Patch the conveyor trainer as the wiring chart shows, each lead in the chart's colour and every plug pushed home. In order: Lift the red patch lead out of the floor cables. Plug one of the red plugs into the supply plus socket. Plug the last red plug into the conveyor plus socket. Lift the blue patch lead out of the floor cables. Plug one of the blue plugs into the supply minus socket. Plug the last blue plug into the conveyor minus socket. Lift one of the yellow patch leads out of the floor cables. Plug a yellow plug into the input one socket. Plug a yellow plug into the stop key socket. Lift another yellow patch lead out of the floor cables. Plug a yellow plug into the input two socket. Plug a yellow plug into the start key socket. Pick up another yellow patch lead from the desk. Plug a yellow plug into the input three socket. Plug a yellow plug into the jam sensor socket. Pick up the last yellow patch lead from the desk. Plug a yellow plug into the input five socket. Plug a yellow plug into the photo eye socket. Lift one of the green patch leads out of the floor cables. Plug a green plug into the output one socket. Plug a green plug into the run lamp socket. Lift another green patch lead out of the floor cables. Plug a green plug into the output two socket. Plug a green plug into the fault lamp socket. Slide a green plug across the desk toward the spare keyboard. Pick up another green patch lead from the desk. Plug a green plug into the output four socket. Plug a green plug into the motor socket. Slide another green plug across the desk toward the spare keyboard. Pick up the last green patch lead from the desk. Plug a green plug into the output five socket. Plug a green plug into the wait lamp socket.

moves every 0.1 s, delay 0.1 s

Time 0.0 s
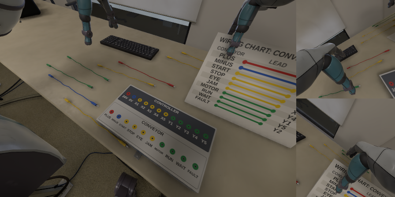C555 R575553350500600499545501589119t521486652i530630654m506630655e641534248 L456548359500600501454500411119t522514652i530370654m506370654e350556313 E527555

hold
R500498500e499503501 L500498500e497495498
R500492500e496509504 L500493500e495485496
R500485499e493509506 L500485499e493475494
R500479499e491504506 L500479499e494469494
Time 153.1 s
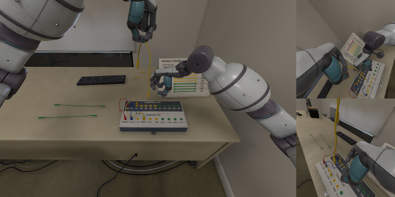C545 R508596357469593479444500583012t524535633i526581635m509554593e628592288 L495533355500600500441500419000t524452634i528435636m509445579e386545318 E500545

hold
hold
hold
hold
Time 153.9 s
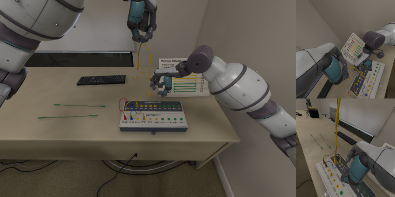C545 R508596357469593479444500583012t524535633i526581635m509554593e628592288 L495533355500600500441500419000t524452634i528435636m509445579e386545318 E500545

R498500499
R496499498
R492499495
R490499493501500500500
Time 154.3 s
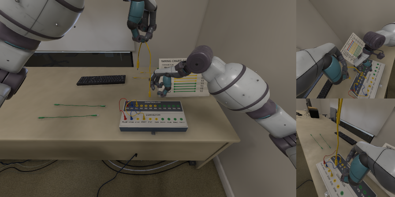C545 R507596356469593479444500583012t524535633i526581635m509554593e628592288 L495533355500600500441500419000t524452634i528435636m509445579e386545318 E500545

R487499492
R486498491501500499500
R486498491
R488499492501500499500
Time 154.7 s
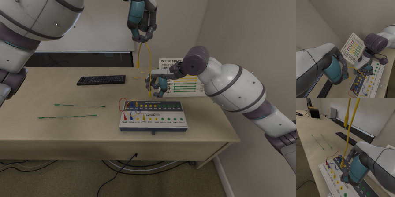C545 R501595352470593480444499583012t524535633i526581635m509554593e624593290 L495533355500600500441500419000t524452634i528435636m509445579e386545319 E500545

R491499494
R494499497
hold
hold
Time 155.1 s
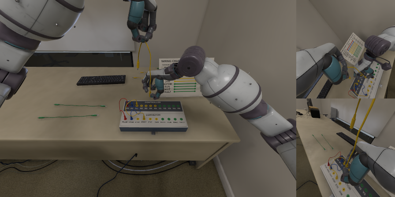C545 R499595351470593481444499583012t524535633i526581635m509554593e623594292 L495533355500600500441500419000t524452634i528435636m509445579e386545319 E500545

hold
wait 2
R503500500t500503500i500497501
R505500500t500505500i500496501
R504500500i500495500
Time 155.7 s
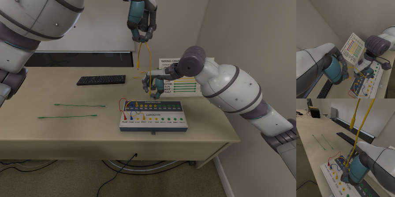C545 R500595351470593481444499583009t524537633i526579636m509554593e624594291 L495533355500600500441500419000t524452634i528435636m509445579e386545318 E500545

R502500500i501494500 L500500499
Ri501495500
Rt500502500i501495500
Rt500503500i501495500
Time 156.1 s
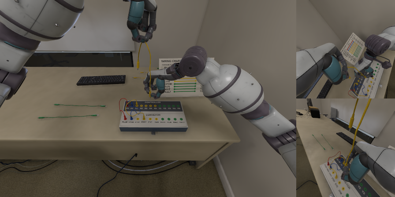C545 R500595351470593481444499583003t524540633i527573636m509554593e624594291 L495533354500600500441500419000t524452634i528435636m509445579e386545318 E500545

Rt500504500i501495500
Rt500501500i500498500
Rt500504497i500496497m500500499
Rt501508495i501492494m500500496
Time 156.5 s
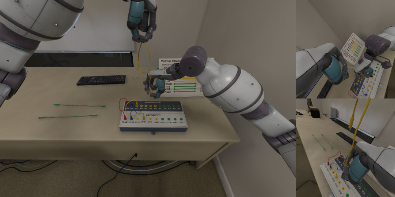C545 R500595351470593481444499583000t524542634i528569636m509554593e624594291 L494533354500600500441500419000t524452634i528435636m509445579e386545318 E500545

Rt501512494i502489493
Rt502511495m500500496
Rt502512495i502489494m500500496
Rm500500496
